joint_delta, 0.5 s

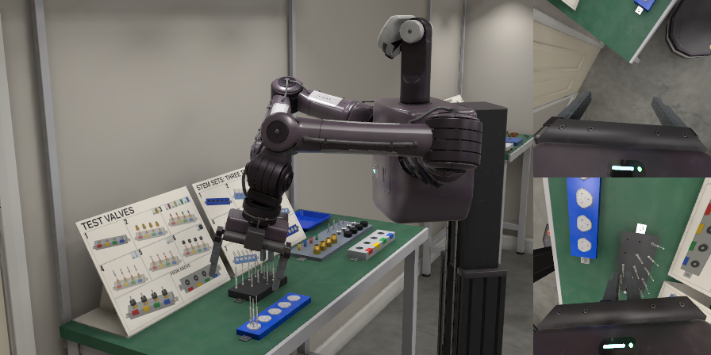R joints 111 36 -125 118 -63 4 -79, 405 -149 906, 0 0 -100, 91 -40 0, 12. L joints 143 70 -138 101 -74 18 -159, 499 384 1061, 23 -14 -96, -96 12 -25, 110. Torso joints 739. Base. Camera 571 1554 1519, -10 -97 -22, -99 10 -2

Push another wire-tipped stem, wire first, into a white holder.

R463504475482529463465500 L500501500501500499500500
